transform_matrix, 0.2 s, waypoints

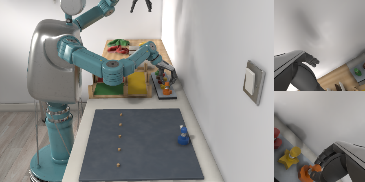R 605 -312 83, 2 -1 -100, 98 -19 2, 18, tips 16 30 124, 21 63 125, 4 64 125. L 561 81 413, 0 0 -100, -100 0 0, 96, tips 15 12 123, 21 -106 124, 4 -106 125. Base. Camera 103 -1614 652, 23 88 -41, 97 -25 0
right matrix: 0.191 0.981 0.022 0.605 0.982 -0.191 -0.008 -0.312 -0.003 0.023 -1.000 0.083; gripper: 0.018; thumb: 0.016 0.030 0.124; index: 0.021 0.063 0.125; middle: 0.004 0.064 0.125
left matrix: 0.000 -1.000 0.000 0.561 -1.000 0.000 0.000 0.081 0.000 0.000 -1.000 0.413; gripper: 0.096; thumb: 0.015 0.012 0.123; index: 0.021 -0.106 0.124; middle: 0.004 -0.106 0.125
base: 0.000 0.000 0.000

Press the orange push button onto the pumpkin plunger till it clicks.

right matrix: 0.191 0.981 0.021 0.605 0.982 -0.191 -0.008 -0.312 -0.004 0.022 -1.000 0.079; gripper: 0.003; thumb: 0.015 0.038 0.122; index: 0.021 0.058 0.124; middle: 0.004 0.062 0.124
left matrix: 0.000 -1.000 0.000 0.562 -1.000 0.000 0.000 0.081 0.000 0.000 -1.000 0.413
base: 0.000 0.000 -0.001
